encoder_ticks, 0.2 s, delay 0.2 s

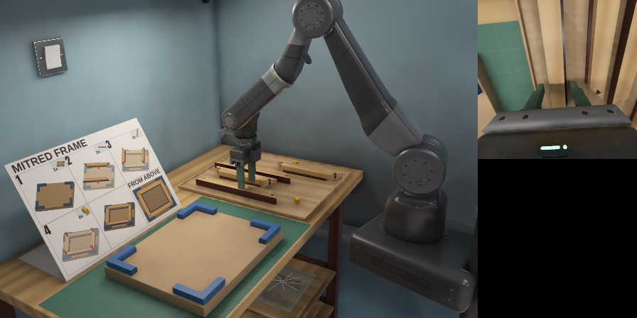R joints -20 45 88 0 48 6, 552 110 874, 0 0 -100, 25 -97 0, 52. Torso joints 455. Base. Camera -390 1015 1470, 68 -63 -37, -69 -72 -3
1820,2554,3047,2045,2590,2113,52,455,0,0,2048

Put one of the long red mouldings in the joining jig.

1821,2567,3047,2045,2578,2112,52,455,0,0,2048
